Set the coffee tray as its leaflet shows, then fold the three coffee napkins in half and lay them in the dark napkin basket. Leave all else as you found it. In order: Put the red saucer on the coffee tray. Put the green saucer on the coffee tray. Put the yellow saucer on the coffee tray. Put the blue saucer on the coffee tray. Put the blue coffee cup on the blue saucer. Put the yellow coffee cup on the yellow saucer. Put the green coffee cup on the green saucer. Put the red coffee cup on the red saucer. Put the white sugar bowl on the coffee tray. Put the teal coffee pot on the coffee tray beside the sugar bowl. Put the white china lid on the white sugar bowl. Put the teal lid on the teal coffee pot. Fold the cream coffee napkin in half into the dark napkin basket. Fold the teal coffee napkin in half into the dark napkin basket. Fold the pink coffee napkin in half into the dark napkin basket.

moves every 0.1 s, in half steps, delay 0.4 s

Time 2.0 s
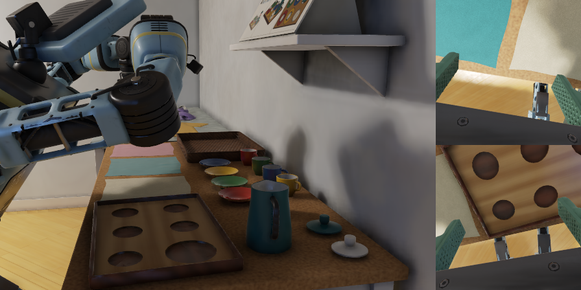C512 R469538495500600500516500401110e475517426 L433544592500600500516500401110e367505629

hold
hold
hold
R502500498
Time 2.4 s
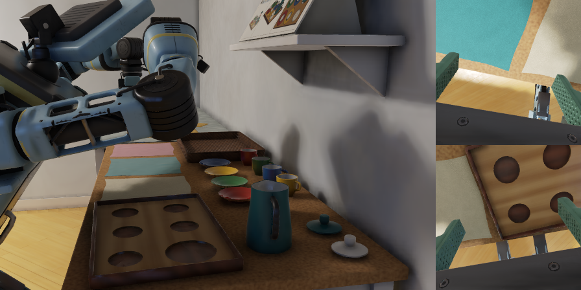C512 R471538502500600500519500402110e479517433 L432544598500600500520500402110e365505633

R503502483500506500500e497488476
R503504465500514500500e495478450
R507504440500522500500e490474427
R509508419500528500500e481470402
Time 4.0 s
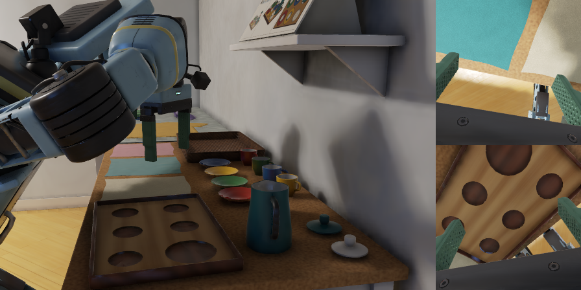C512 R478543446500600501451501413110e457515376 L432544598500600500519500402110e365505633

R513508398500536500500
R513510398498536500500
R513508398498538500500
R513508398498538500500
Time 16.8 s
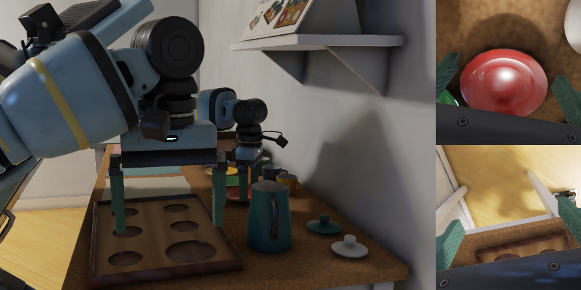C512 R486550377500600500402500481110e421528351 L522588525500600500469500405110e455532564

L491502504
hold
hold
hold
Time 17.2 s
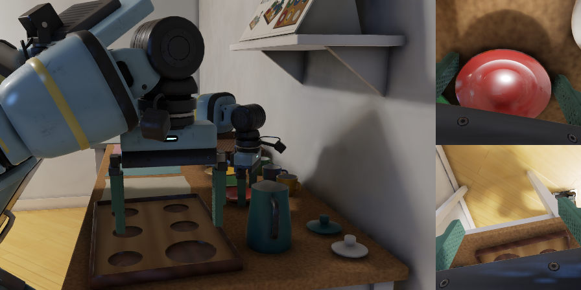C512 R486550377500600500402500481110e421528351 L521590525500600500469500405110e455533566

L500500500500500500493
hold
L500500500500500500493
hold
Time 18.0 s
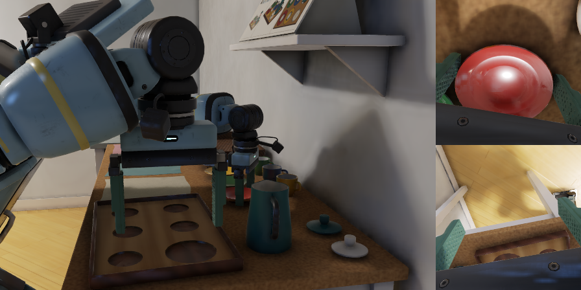C512 R486550377500600500402500481110e421528351 L519590526500600500469500405106e455533568

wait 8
L500490500
L500480500
L500474500
L500474500
L500476500
L500480498
L500488498
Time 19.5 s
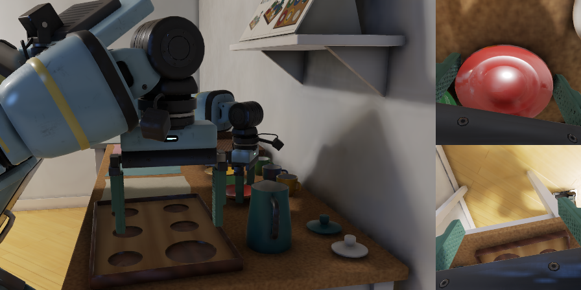C512 R486550377500600500402500481110e421528351 L519587526500600500469500405106e455531568

L500494500
hold
hold
L498484500
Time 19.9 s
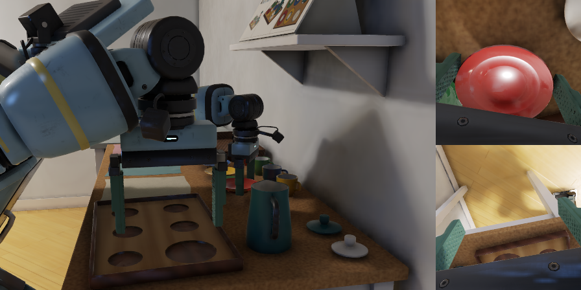C512 R486550377500600500402500481110e421528351 L519583526500600500469500405106e455529568

L491472496
L469476486e492478524
L444490474
L431494470
L427496469
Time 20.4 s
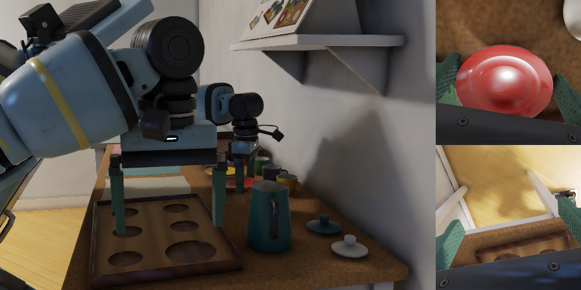C512 R486550377500600500402500481110e421528351 L519580526500600500469500405106e455528569

L427498467
L428500465e495496517
L428500467e496490511
L429500471
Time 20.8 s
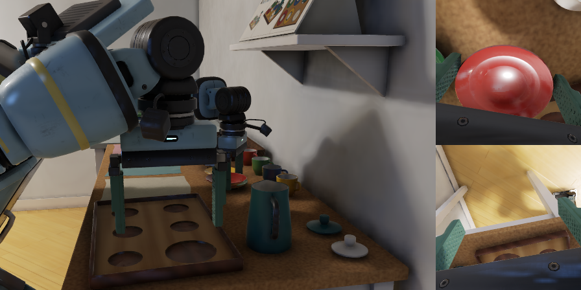C512 R486550377500600500402500481110e421528351 L507578520501600500469500405106e453525576

L431498468
L428502465
L428500465
L428500467e502494491
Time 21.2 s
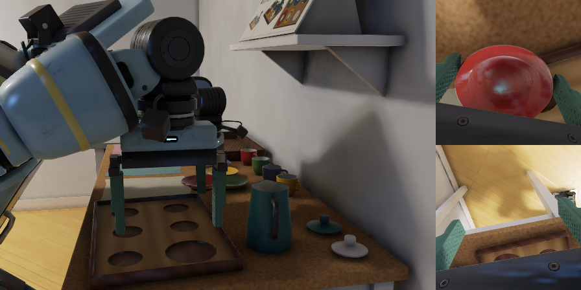C512 R486549377500600500402500481110e421528351 L492578513501600500469501405106e452524580

L429500469e502488489
L428500467
L428500467
L429502469
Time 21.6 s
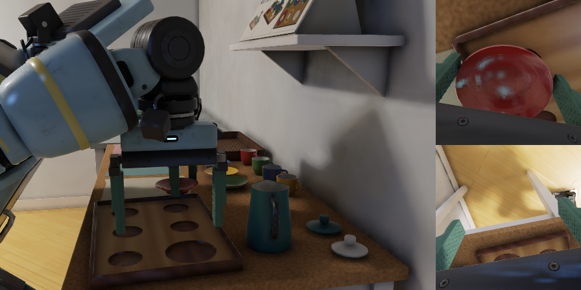C512 R486550377500600500402500481110e421528351 L476578506501600500469500405106e452524579

L433504468
L439508471
L460518481
L480526492
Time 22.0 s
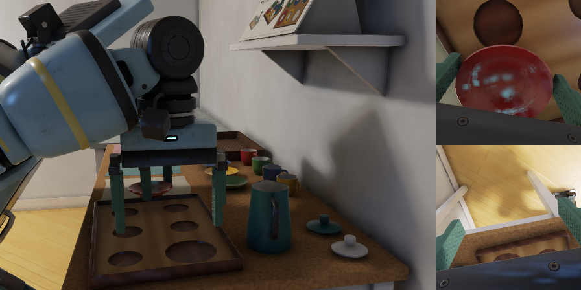C512 R486550377500600500402500481110e421528351 L460578499501600500469500405106e453523575

L493526497
L498522500
L500512502
hold
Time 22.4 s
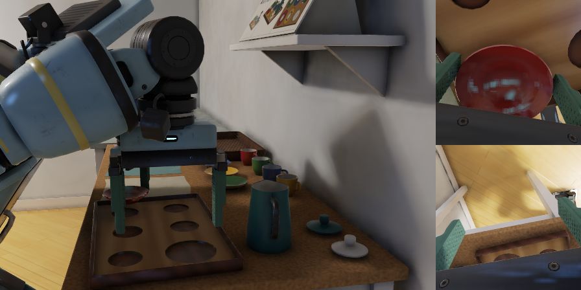C512 R486550377500600500402500481110e421528351 L450581494501600500469500405106e454525571

L500500500
hold
hold
L502504500
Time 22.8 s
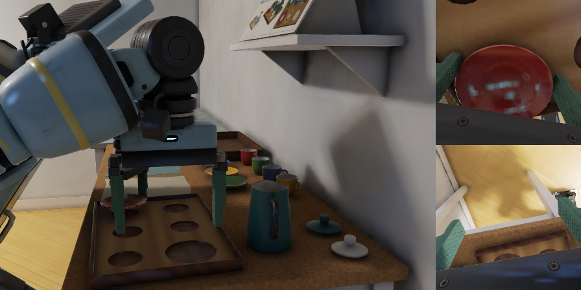C512 R486550377500600500402500481110e421528351 L449585494500600500469500405106e454526571

L502508500e500496500
L500510498
L500508498
L500510500
L500508500
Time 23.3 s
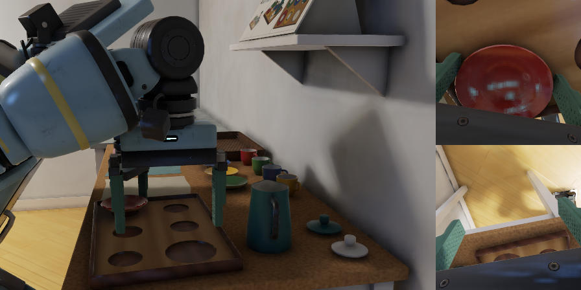C512 R486550377500600500402500481110e421528351 L449586494500600500469500405106e454526571

L500504500
hold
hold
L498502500500500500514
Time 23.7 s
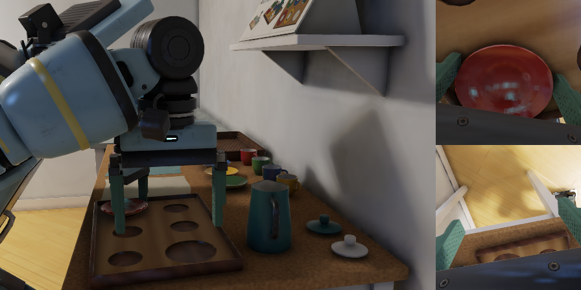C512 R486550377500600500402500481110e422528351 L449588494500600500469500405106e454527570

hold
hold
hold
hold
hold
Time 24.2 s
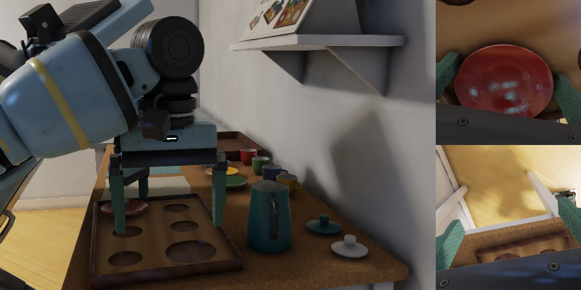C512 R486550377500600500402500481110e422528351 L449588494500600500469500405110e454527570

L506494499
L511488496
L508474498
L504458501
L509446506
L519446515
L539466535500498500500
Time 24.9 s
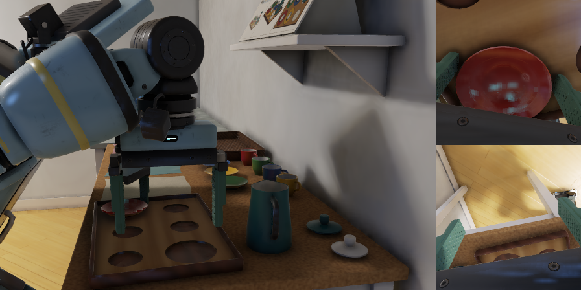C512 R486550377500600500402500481110e422528351 L450587493500600500469500405110e454526570

L560486556500496500500
L574498567500494500500e484500554
L576502569500494500500
L576504569500494500500
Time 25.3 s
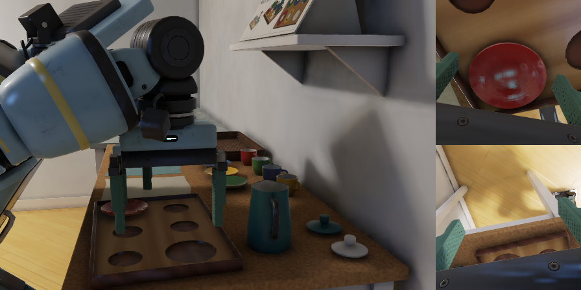C512 R486550377500600500402500481110e422528351 L454576496500600500469500405110e453521574

L574504569
L572502570500496500500
L572502570502494500500
L573502572502494500500e488498523
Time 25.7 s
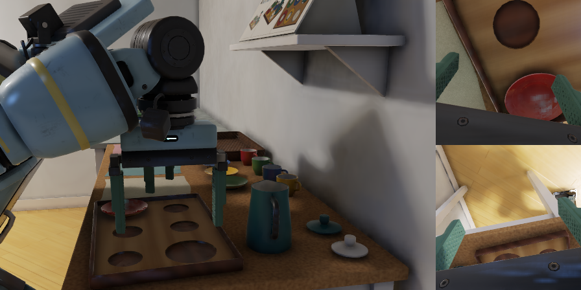C512 R486550377500600500402500481110e422528351 L469575510500600500473500404110e449523586

L573504572500494500500
L573504572500494498500
L575508571
L577504571502496500500
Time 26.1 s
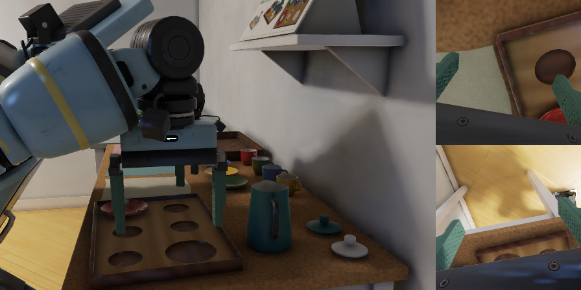C512 R486550377500600500402500481110e422528351 L483576523500600500476500403110e447524591

L574504569502494500500
L571506564500494498500
L563512555500496498500
L542526539e511508484
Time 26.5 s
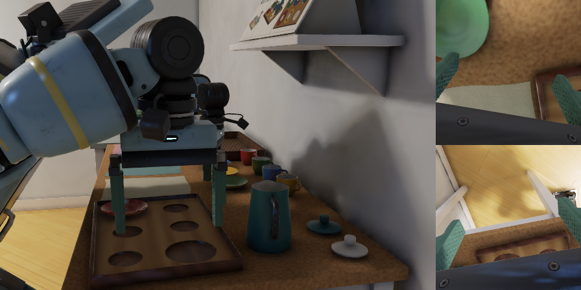C512 R486550377500600500402500481110e421528351 L501577541500600500480500402110e446526594

L522538520e508514490
L509538506502498498500e504518497
L502534500e502514500
L498532498500500500500
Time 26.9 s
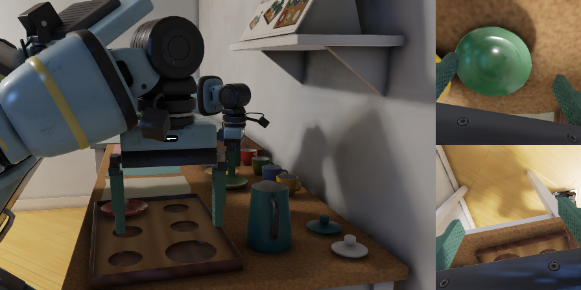C512 R486550377500600500402500481110e421528351 L516579554500600499484499401110e448528590

L494526499
L490516500
L488508502
L486502503
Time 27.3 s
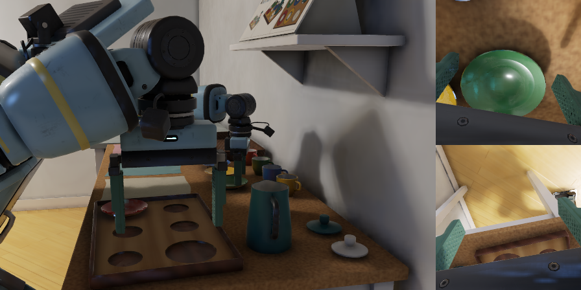C512 R486550377500600500402500481110e422528351 L517587556500600500484500401110e448531590

L488502502
L492500502
hold
hold
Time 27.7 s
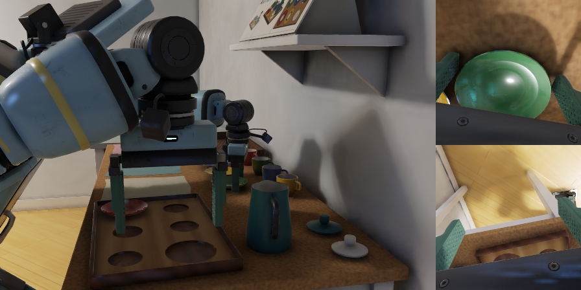C512 R486550377500600500402500481110e422528351 L515590556500600500484500401110e447533592

hold
L500500500500500500493
hold
L500500500500500500493
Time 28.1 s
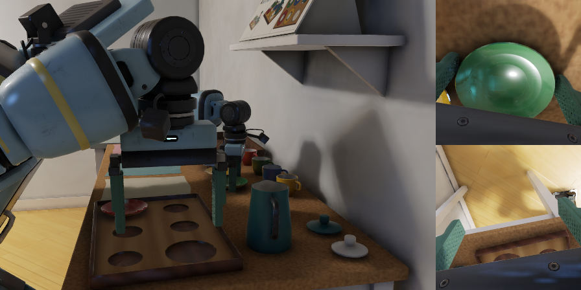C512 R486550377500600500402500481110e422528351 L514590556500600500484500401110e446533594

hold
L500500500500500500493
L500500500500500500504
hold
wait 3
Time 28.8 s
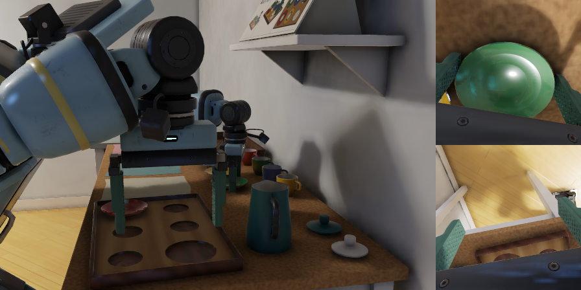C512 R486550377500600500402500481110e422528351 L514590556500600500484500401106e446533594

L500486500
L500470500
L502458500
L499456496
L491456485
L482458471
L469472453e500478498
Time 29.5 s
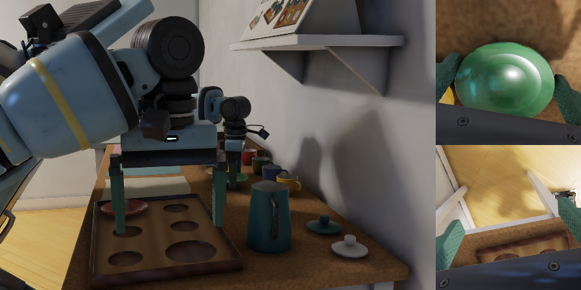C512 R486550377500600500402500481110e422528351 L514585556500600500484500401106e446530594

L458488439
L454500431
L454502431
L454502431
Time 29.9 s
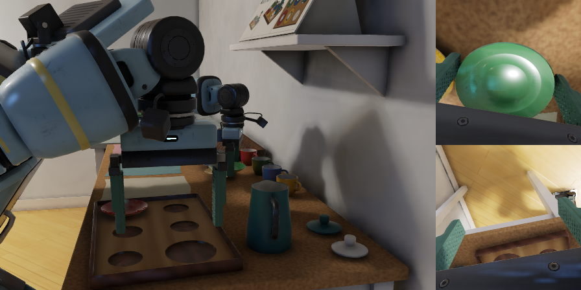C512 R486550377500600500402500481110e422528351 L510577550500600500484500401106e446526593

L454500431
L454500429e510494478
L454500429e511492473
L454500429e512494469
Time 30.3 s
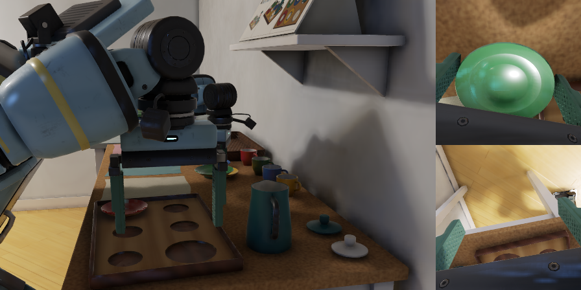C512 R486550377500600500402500481110e422528351 L500577535500600500484500401106e447525591

L455498427e515496461
L455500427e514494459
L459500433
L465506444
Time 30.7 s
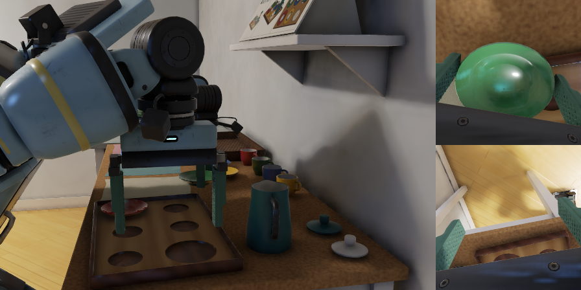C512 R486550377500600500402500481110e422528351 L490577520500600500484500401106e450524586

L473512456
L483524475
L492526491
L498524500
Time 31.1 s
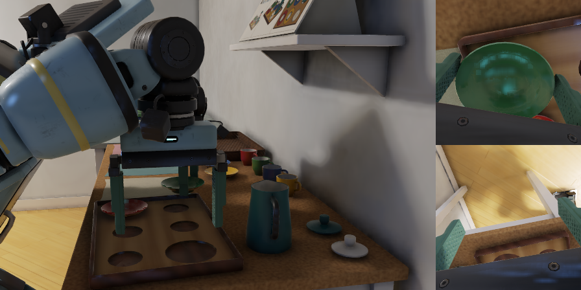C512 R486550377500600500402500481110e422528351 L482577507500600500484500401106e452524579

L498522502
hold
L500504500
hold
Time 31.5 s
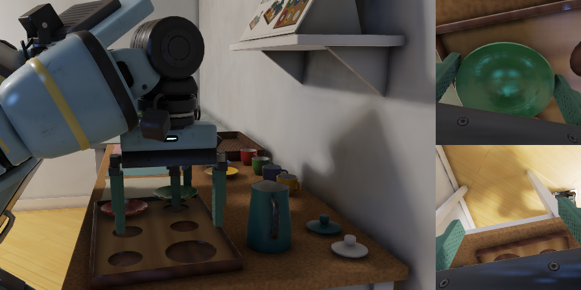C512 R486550377500600500402500481110e422528351 L479582502500600500484500401106e453526575

hold
L500504500
L500510500
L500512500
L500512500
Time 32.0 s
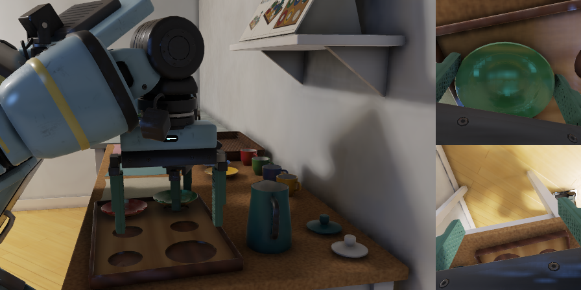C512 R486550377500600500402500481110e422528351 L479584502500600500484500401106e453528575

L500512500
L500510500
hold
hold
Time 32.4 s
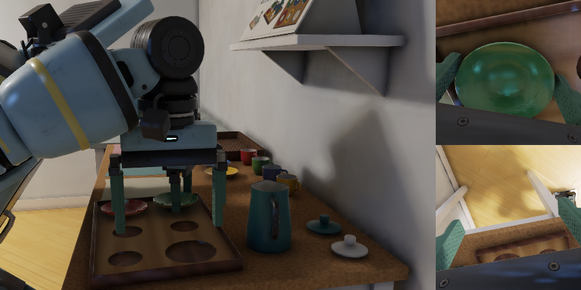C512 R486550377500600500402500481110e422528351 L479587502500600500484500401106e453529575

L500500500
hold
L500500500500500500514
hold
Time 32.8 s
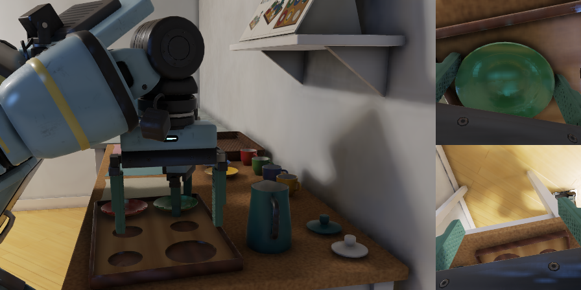C512 R486550377500600500402500481110e422528351 L479588502500600500484500401106e453530575

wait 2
L506496499
L510490498
L508474498
L506460501
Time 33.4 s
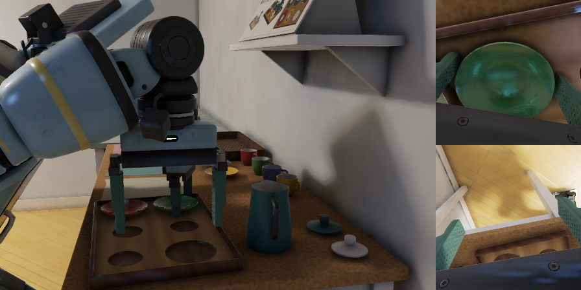C512 R486550377500600500402500481110e422528351 L479588502500600500484500401110e453530575

L507448507e496464503
L512446518e494468511
L521462547e488484535
L531484576e483494552
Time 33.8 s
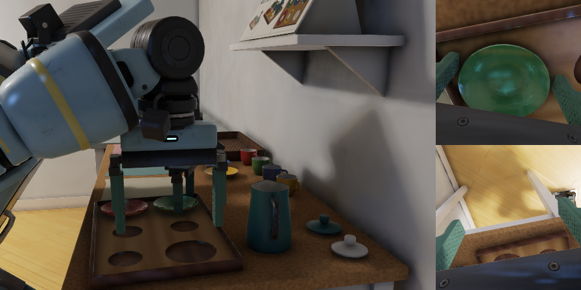C512 R486550377500600500402500481110e422528351 L481583502500600500484500401110e453527574

L536496593
L536500595
L536504593
L536504591
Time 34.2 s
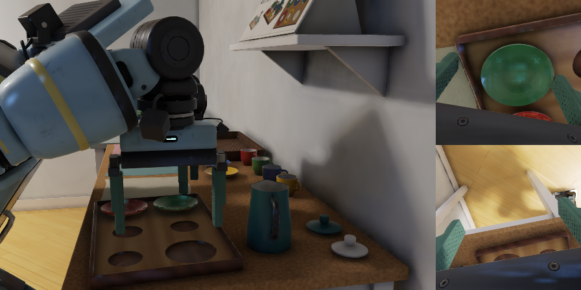C512 R486550377500600500402500481110e421528351 L485575512500600500484500401110e451523581

L534506593e475502548
L533506596e476502543
L533506596e477506539
L534506593e480508532
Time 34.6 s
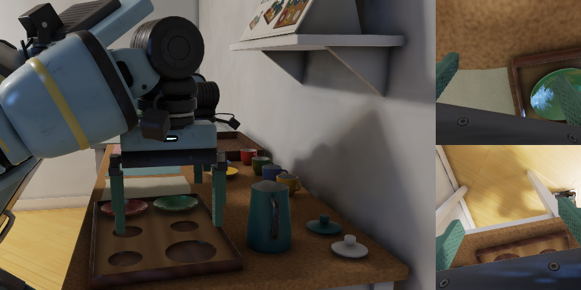C512 R486550377500600500402500481110e421528351 L493575532500600500484500401110e446525593

L534504591e483502526
L532504594e484504523
L534504593e485502519
L536506591
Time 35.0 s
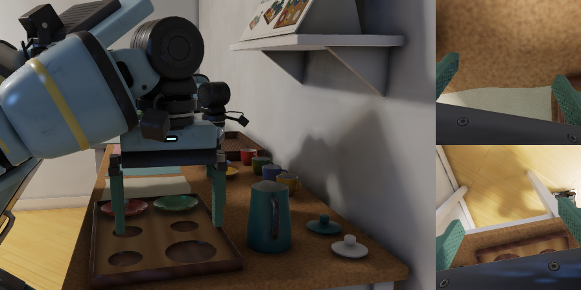C512 R486550377500600500402500481110e422528351 L500577553500600499484499401110e441526602

L535506585
L529516578
L518526553
L507536527
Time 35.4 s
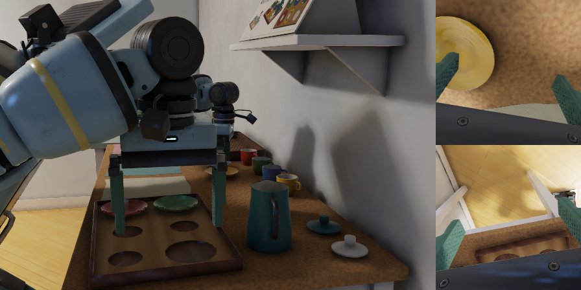C512 R486550377500600500402500481110e422528351 L508577573500600499484499401110e438526606

L502538508
L500534502
L500530500
L496524501
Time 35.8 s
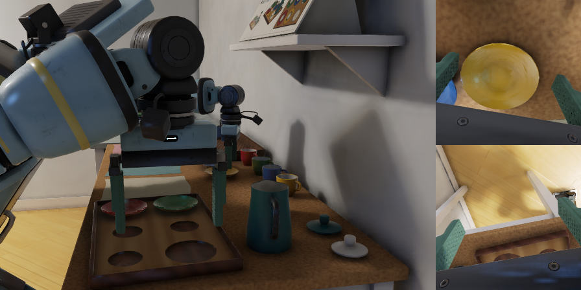C512 R486550377500600500402500481110e422528351 L512583585500600500484500401110e438530607

L492514502
L488506502
L486502503e490494512
L486502503
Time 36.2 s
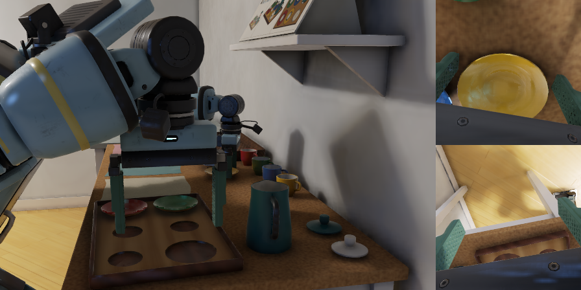C512 R486550377500600500402500481110e422528351 L511589585500600500484500401110e437533607

hold
L498500500
hold
hold
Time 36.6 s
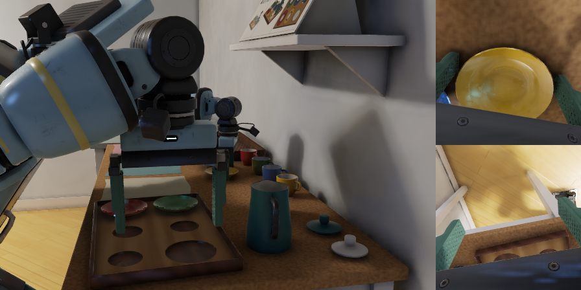C512 R486550377500600500402500481110e422528351 L509590586500600500484500401110e435533609

L500500500500500500493
hold
L500500500500500500493
hold
L500500500500500500493
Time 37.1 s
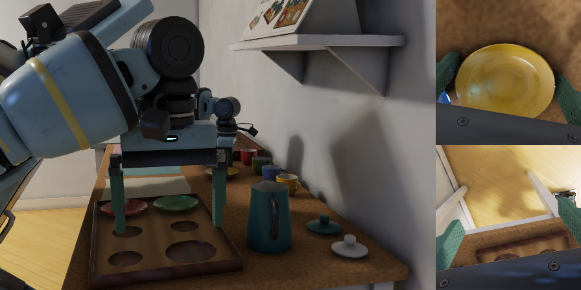C512 R486550377500600500402500481110e422528351 L508590586500600500484500401110e435533610

L500500500500500500504
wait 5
Le500516500
Le500528500
Le502532498
Le498530498
L500496500e498522498
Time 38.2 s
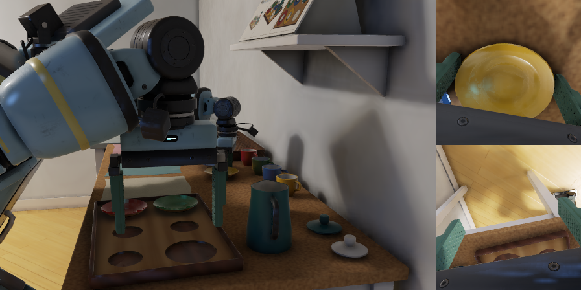C512 R486550377500600500402500481110e422528351 L509590586500600500484500401106e435534610

L500482498e502506498
L500466498
L500458498
L497454496
